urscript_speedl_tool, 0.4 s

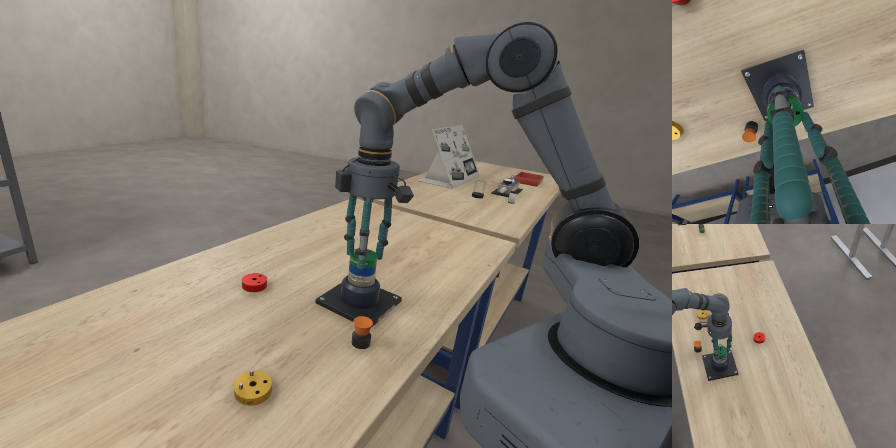R 82 343 713, 0 100 1, 19 -1 98, 56. Base. Camera 1323, 2 36 93, 100 -7 0

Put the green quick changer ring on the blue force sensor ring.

speedl(in_tool([0.000, 0.000, -0.001, -0.01, -0.01, 0.00]), a=5)
rq_move(103)
set_base([0.000, 0.000, 0.000])
